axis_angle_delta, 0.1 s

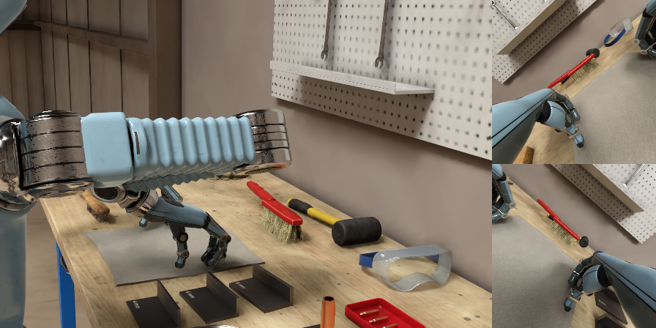R 457 -193 27, 0 0 -100, 72 -69 0, 37, tips 16 62 127, 25 116 127, 6 116 127, -11 117 122, -27 120 106. L 631 -11 27, 0 0 -100, -73 69 0, 37, tips 16 -62 127, 25 -116 127, 6 -116 127, -11 -117 122, -28 -120 106. Camera -568 -682 498, 91 34 -24, 36 -93 2

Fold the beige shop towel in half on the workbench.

right position: 0.0 0.0 -0.8; rotation: 0.68 -0.14 0.72 0.7; gripper: 3.8; thumb: 0.0 -0.1 0.0; index: 0.0 0.0 0.0; middle: 0.0 0.0 0.0; ring: 0.0 0.0 0.0; little: 0.0 0.0 0.0
left position: -0.1 0.0 -0.9; rotation: -0.13 -0.90 0.42 0.1; gripper: 3.7; thumb: 0.0 0.1 0.0; index: 0.0 0.0 0.0; middle: 0.0 0.1 0.0; ring: 0.0 0.0 0.0; little: 0.0 0.0 0.0
